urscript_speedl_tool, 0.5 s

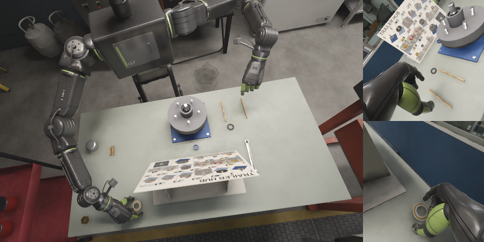R -306 895 -20, 29 94 19, 61 -3 -79, 41, tips 15 8 124, 15 85 125, 6 44 74, -10 40 67, -21 39 60. L 207 746 480, 1 100 -1, 39 0 92, 35, tips 15 -12 124, 15 -81 125, 6 -43 74, -10 -41 66, -21 -39 60. Base. Camera 1761, -10 91 40, 99 11 0

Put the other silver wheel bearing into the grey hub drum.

speedl(in_tool([0.003, 0.001, -0.013, 0.00, 0.00, 0.00]), a=5) # right
rq_move(170) # right
set_thumb([0.001, 0.013, 0.000]) # right
set_index([0.000, -0.012, 0.000]) # right
set_middle([0.000, 0.000, 0.000]) # right
set_ring([0.000, 0.000, 0.000]) # right
set_little([0.000, 0.000, 0.000]) # right
speedl(in_tool([-0.001, 0.000, 0.000, 0.00, 0.00, 0.00]), a=5) # left
rq_move(161) # left
set_thumb([0.000, 0.000, 0.000]) # left
set_index([0.000, 0.000, 0.000]) # left
set_middle([0.000, 0.000, 0.000]) # left
set_ring([0.000, 0.000, 0.000]) # left
set_little([0.000, 0.000, 0.000]) # left
set_base([0.000, 0.000, 0.000])
